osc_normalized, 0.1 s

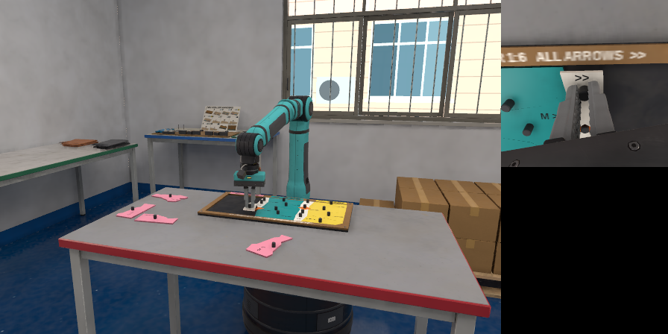R 600 -75 51, -1 0 -100, 20 -98 0, 10. Base. Camera 1852 340 477, -93 -31 -21, -31 95 0

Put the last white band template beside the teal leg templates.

[0.000, -0.001, -0.031, 0.000, 0.000, 0.000, 0.99, 0.000, 0.000, 0.000]
